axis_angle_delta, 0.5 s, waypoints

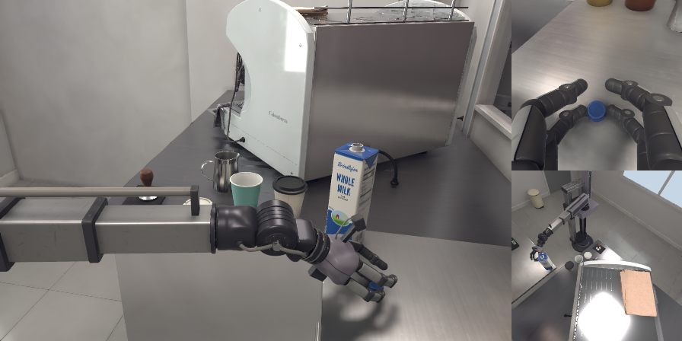R 293 -933 28, 29 -79 -54, -94 -34 -1, 20, tips 18 -18 146, 18 18 147, -18 19 147, -18 -20 148. Camera -329 -797 519, 89 15 -42, 18 -98 2

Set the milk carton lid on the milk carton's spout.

position: 0.0 -0.2 4.4; rotation: -0.11 0.99 -0.02 0.4; gripper: 2.0; thumb: 0.0 0.0 0.0; index: 0.0 0.1 0.0; middle: 0.0 -0.3 -0.1; ring: 0.0 0.8 -0.2
